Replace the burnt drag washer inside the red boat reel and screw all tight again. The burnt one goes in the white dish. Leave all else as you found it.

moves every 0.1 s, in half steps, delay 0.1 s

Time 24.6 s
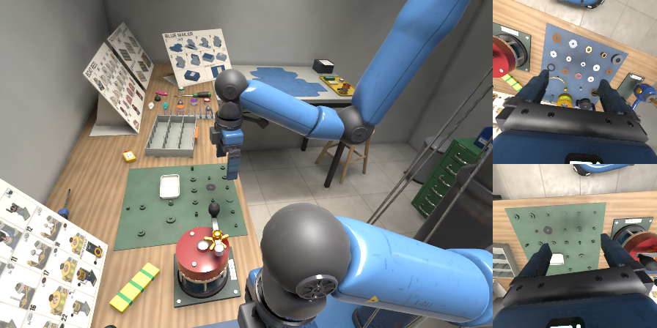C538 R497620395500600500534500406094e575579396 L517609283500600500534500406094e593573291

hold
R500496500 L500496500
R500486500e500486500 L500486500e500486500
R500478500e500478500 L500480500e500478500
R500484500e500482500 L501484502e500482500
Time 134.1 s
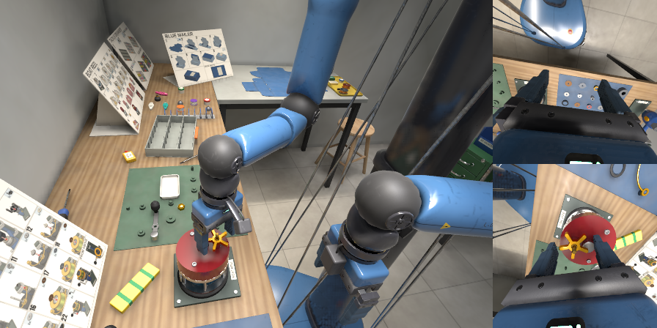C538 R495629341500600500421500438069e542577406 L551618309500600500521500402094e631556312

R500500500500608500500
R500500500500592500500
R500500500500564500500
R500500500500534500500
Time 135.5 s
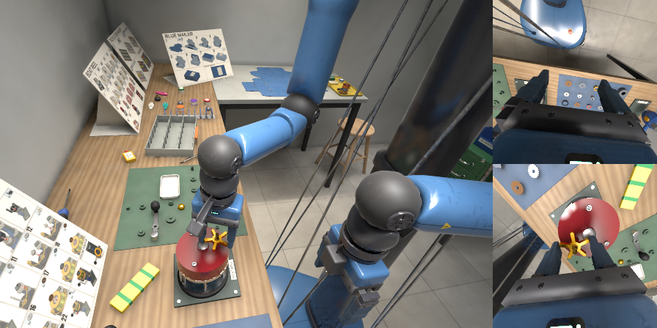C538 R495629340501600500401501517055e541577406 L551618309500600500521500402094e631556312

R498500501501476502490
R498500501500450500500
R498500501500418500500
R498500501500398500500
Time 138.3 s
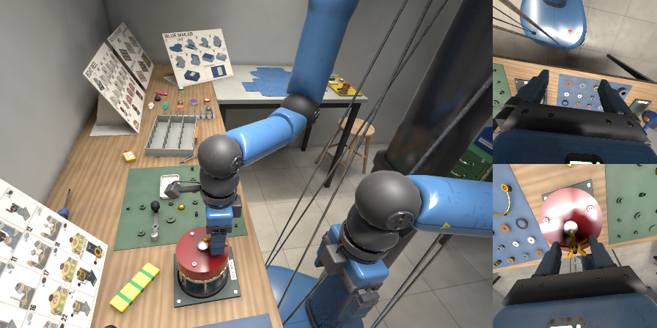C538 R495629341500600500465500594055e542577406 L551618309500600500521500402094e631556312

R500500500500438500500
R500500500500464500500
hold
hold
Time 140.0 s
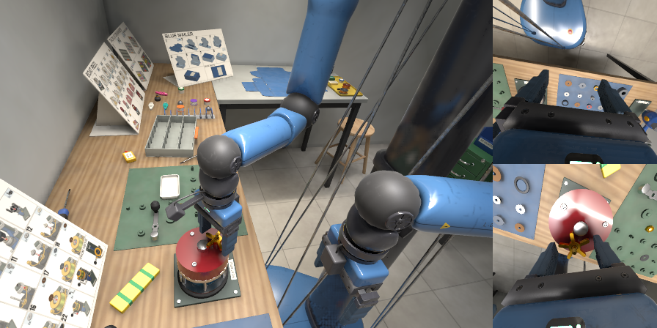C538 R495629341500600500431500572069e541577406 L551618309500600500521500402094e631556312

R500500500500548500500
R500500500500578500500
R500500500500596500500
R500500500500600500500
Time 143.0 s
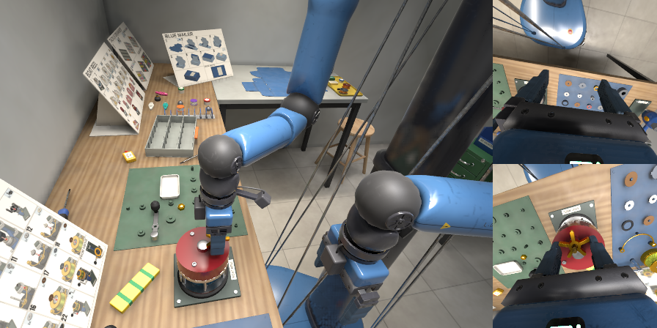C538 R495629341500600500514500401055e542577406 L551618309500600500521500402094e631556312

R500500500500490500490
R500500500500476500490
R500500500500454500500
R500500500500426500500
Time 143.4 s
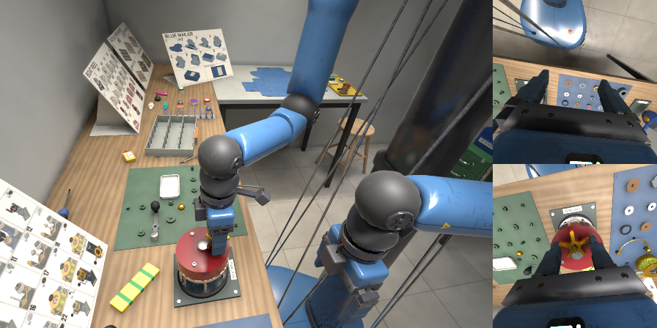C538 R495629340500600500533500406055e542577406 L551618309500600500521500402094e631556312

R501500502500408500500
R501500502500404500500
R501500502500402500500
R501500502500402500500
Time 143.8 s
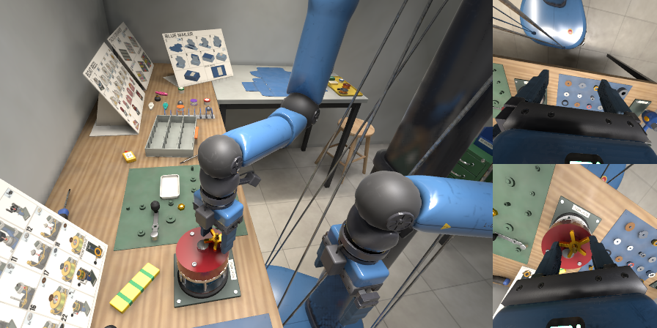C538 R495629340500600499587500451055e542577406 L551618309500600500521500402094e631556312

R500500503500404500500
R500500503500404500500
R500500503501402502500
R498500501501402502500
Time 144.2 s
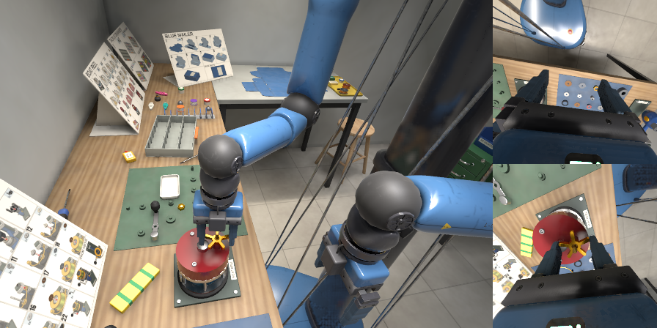C538 R496629340500600499599500513055e542577406 L551618309500600500521500402094e631556312

R497500502500404500500
R497500502500404500500
R497500502501404502500
R497500502501404502500
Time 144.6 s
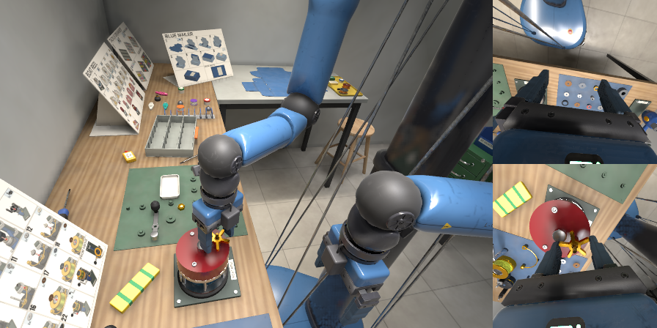C538 R496629340501600500564500577055e542577406 L551618309500600500521500402094e631556312

R496500501501402502500
R496500501500404503500
R496500501498418501500
R497500500500440500500
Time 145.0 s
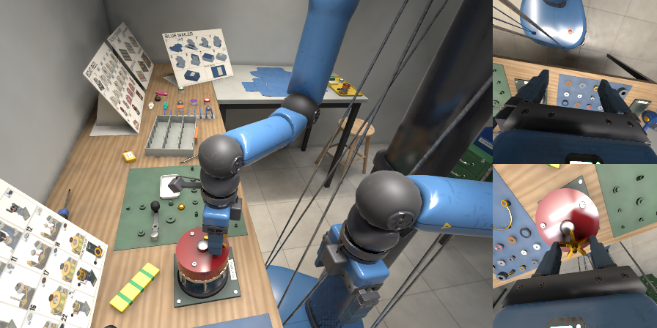C538 R496629341501600500491501600055e542577406 L551618309500600500521500402094e631556312

R497498500501466502500
R497496500
R497494500498498501500
hold
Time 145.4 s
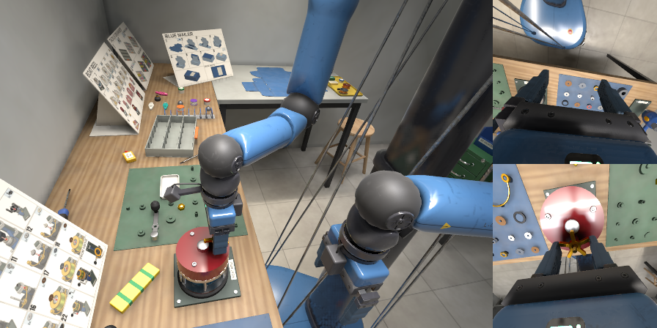C538 R496629341500600500475500597055e542577406 L551618309500600500521500402094e631556312

hold
hold
R497480500
R496460501
R489452509500504500500
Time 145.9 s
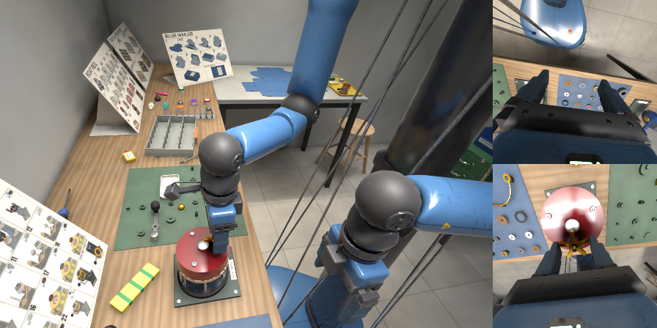C538 R496627341500600500475501597055e542577406 L551618309500600500521500402094e631556312

R482458522500508500500
R470482542500514500500
R458510559502518499500
R446524571502522499500
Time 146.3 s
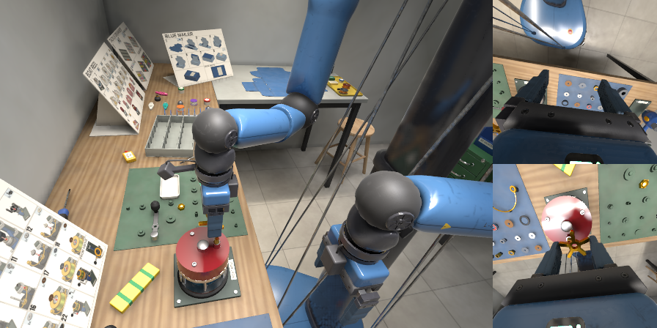C538 R491619346500600499481501598055e541577406 L551618309500600500521500402094e631556312

R443528576501524502500
R441530577501526502500
R441530577501526502500
R441528577501524502500
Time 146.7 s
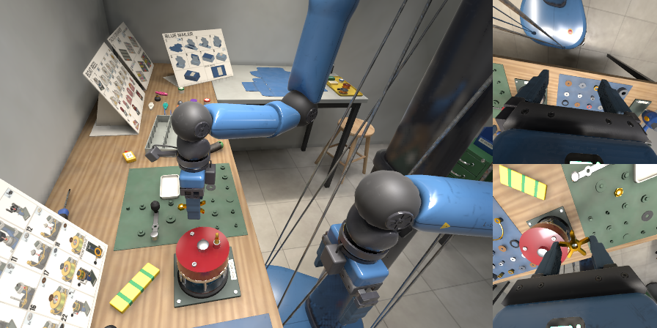C538 R479625362501600499499501600055e542578410 L551618309500600500521500402094e631556312

R443528579501524502500
R440528579501526502500
R440530579501526502500
R440530579501524502500
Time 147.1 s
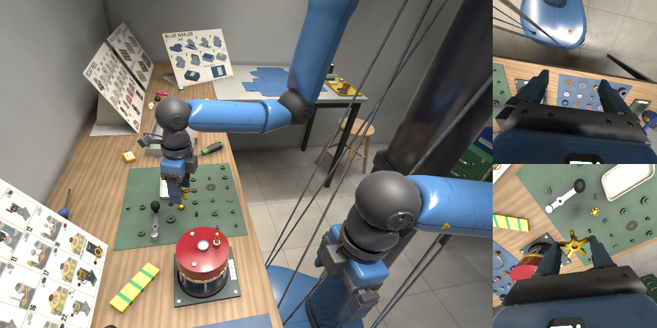C538 R466632379501600499518501598055e539577411 L551618309500600500521500402094e631556312

R441528577501524502500
R441528577501524502500
R441528577501524502500
R440528579501526502500
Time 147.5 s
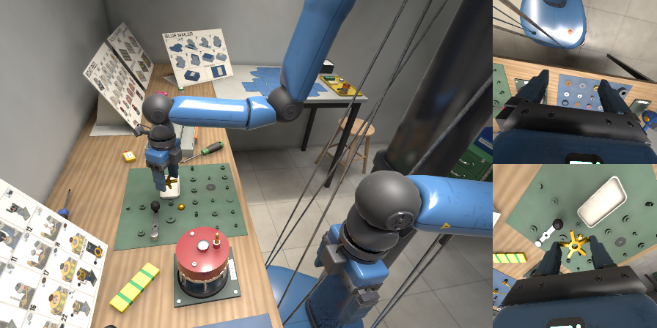C538 R453639396501600499535501594055e531576412 L551618309500600500521500402094e631556312

R440528579501526502500
R440526579501524502500
R440526579503524500500
R440530576503526500500
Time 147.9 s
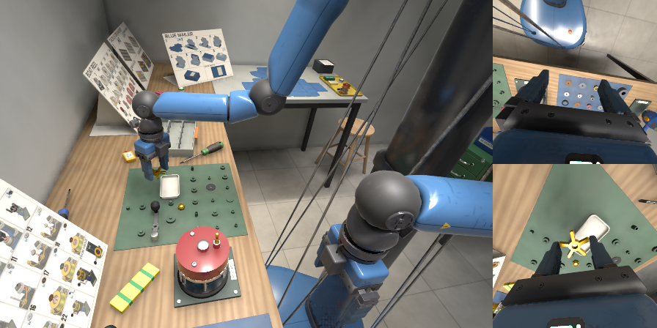C538 R440645413500600499552501585055e519573415 L551618309500600500521500402094e631556312

R444534570501524502500
R460550550501516502500
R479562525500508500500
R492550509
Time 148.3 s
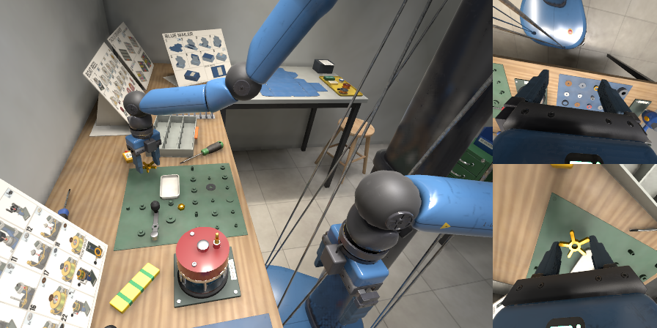C538 R429656429501600500566500575055e499563421 L551618309500600500521500402094e631556312

R497530500
R500518497
R502512499
R502508499
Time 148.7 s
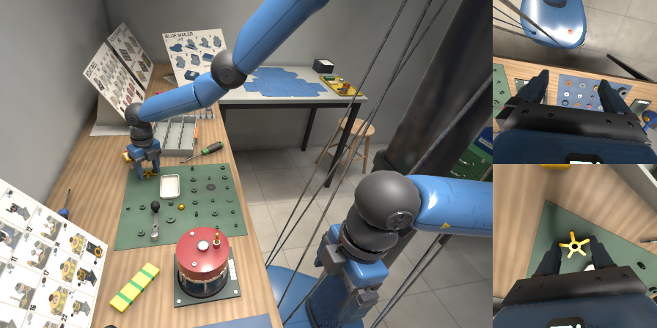C538 R428662429501600500567500575055e495560422 L551618309500600500521500402094e631556312

hold
hold
R500504500500500500500
hold
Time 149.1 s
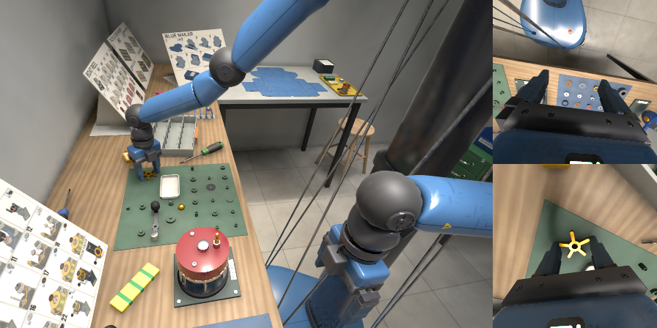C538 R428663429500600500567500575055e494559422 L551618309500600500521500402094e631556312

hold
R500504500500500500515
R500504500500500500514
hold
hold
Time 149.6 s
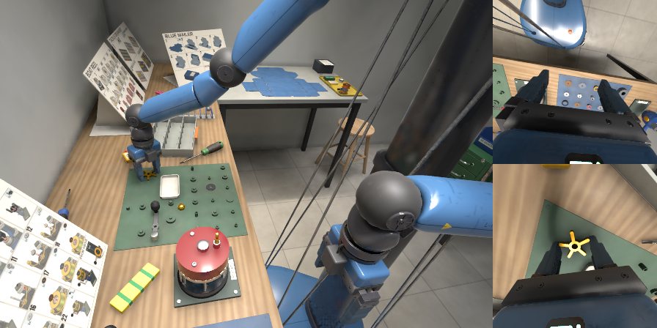C538 R428663429500600500567500575055e494559422 L551618309500600500521500402094e631556312

hold
hold
hold
hold
R500480500
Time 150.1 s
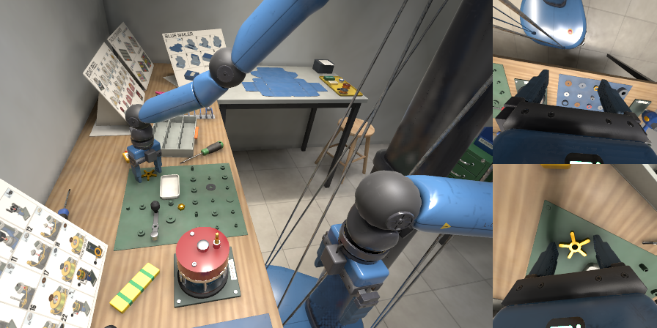C538 R428663429500600500567500575069e494559422 L551618309500600500521500402094e631556312

R500460500
R505446496
R511440488500496500462
R524448469500490500500
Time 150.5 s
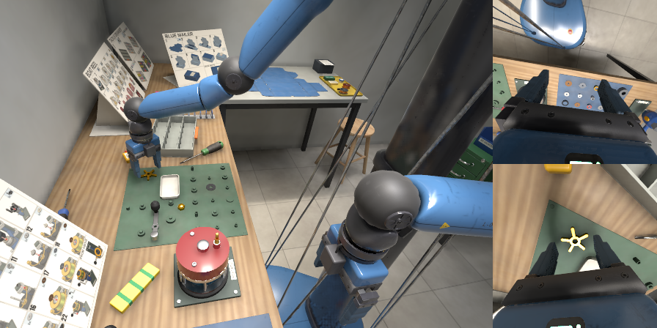C538 R428656429500600500567500575069e501564421 L551618309500600500521500402094e631556312

R537462450500486500500
R550470435499480498500
R557470421499476498500
R562468417500476500500
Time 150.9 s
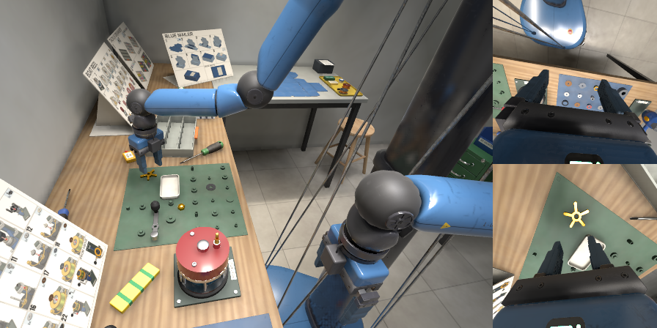C538 R436647419500600500558500581041e514571417 L551618309500600500521500402094e631556312

R564468416500474500500
R562470417499474498500
R562470417499474498500
R562470417499476498500
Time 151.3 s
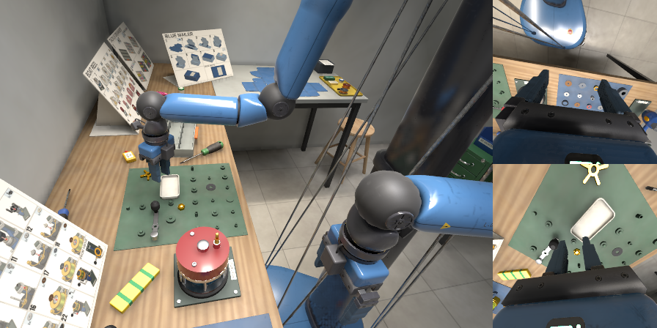C538 R449640401499600500542500591031e529576412 L551618309500600500521500402094e631556312

R562470417499476498500
R562468417499474498500
R562468417499474498500
R564470416499474498500
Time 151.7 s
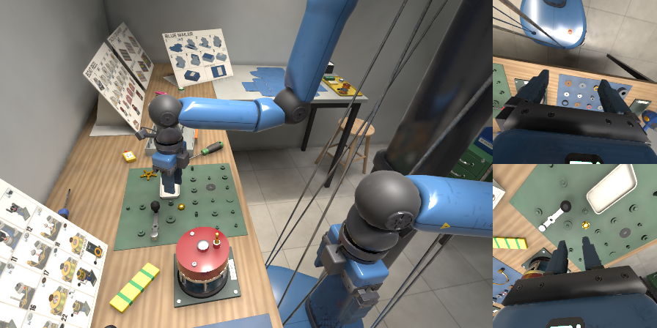C538 R463633383500600500524500597031e538577411 L551618309500600500521500402094e631556312

R562470417499476498500
R562468417499476498500
R562468417499474498500
R562468417499474498500
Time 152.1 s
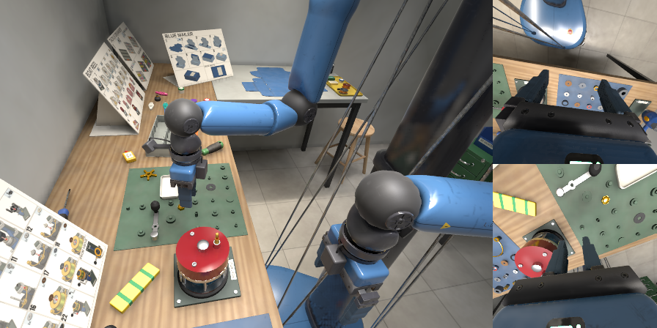C538 R477626365500600500505500600031e542578411 L551618309500600500521500402094e631556312

R561468416500474500500
R559472417500476500500
R557480424499478498500
R539502449499486498500
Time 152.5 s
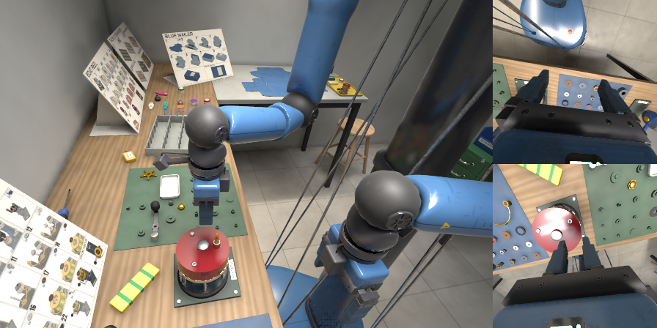C538 R491619346499600500484500599031e541577405 L551618309500600500521500402094e631556312

R520520477499492498500
R505518493
hold
R500500500
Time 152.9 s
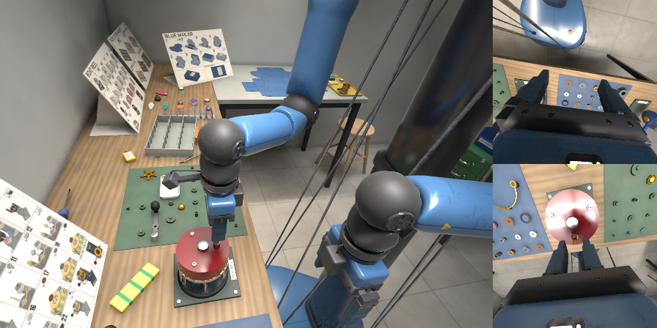C538 R495622341500600500479500598031e541577405 L551618309500600500521500402094e631556312

hold
hold
hold
hold
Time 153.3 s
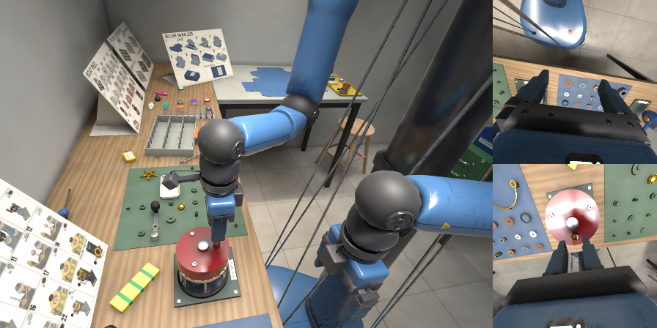C538 R495622341500600500479500598031e541577405 L551618309500600500521500402094e631556312

R500498500
hold
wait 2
R500520497
R500542497
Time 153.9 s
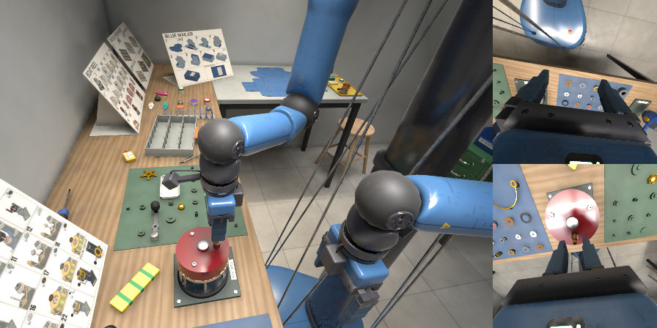C538 R495623340500600500479500598031e541577405 L551618309500600500521500402094e631556312

R501546502
R501538502
R500530500
R500520500
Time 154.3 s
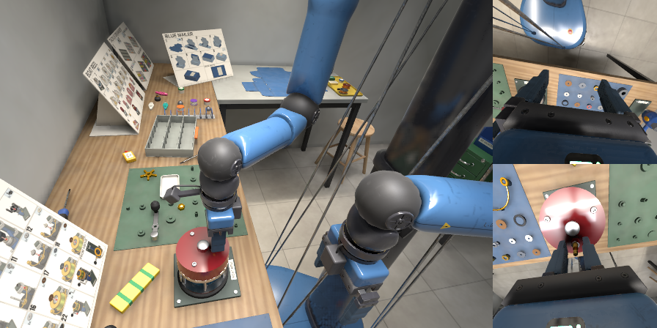C538 R495631340500600500479500598031e542577405 L551618309500600500521500402094e631556312

R500510500
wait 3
R501500502500500500470
hold
hold
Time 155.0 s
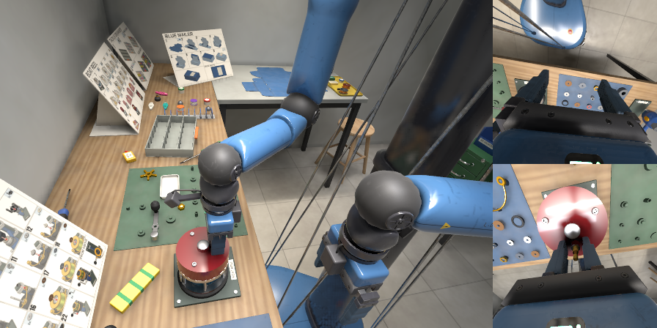C538 R495633340500600500479500598031e542577406 L551618309500600500521500402094e631556312

hold
hold
hold
hold
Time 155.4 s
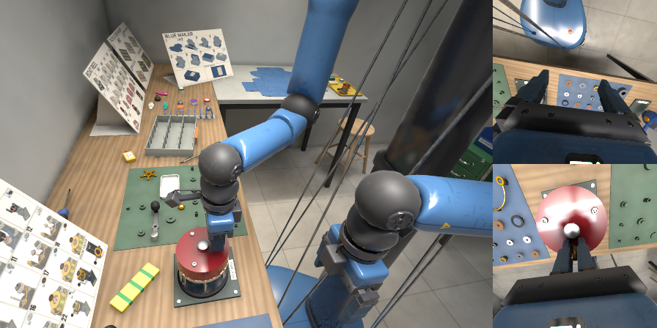C538 R495633340500600500479500598015e542577406 L551618309500600500521500402094e631556312

hold
R499480498
R499460498
R499446498
R500440500
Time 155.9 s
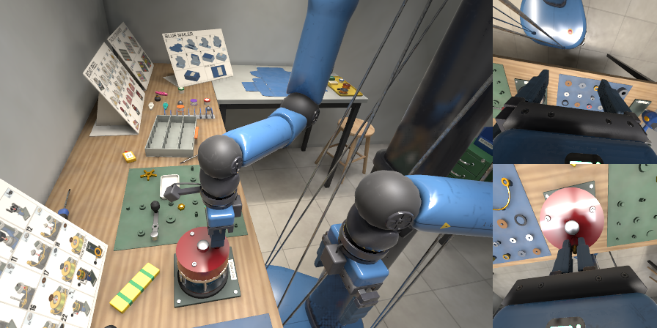C538 R495626340500600500479500598015e541577405 L551618309500600500521500402094e631556312

R497438502500502500500
R492448509500506500500
R477482526502518499500
R465520543502528499500
